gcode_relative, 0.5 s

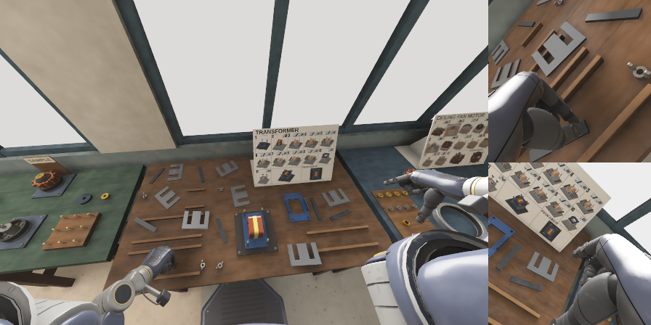R 283 -484 1119, 0 0 -100, 100 8 0, 72, tips 15 -12 123, 15 105 124, 6 43 74, -10 40 66, -21 39 60. L 245 249 830, 0 -1 -100, -95 30 0, 0, tips 15 -40 125, 17 -52 126, 6 -44 74, -10 -40 66, -21 -39 60. Base. Camera 108 -9 1540, 65 -7 -76, -10 -99 0

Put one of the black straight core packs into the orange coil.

T1 G91 G1 X0.0 Y0.0 Z0.0 A0.0 B0.0 C0.0 S71.5
T2 G91 G1 X10.7 Y38.0 Z1.1 A0.1 B0.0 C-0.9 S13.8
T2 M100 (thumb) -0.2 16.3 0.0
T2 M100 (index) -2.5 -18.6 1.0
T2 M100 (middle) 0.0 -0.1 1.2
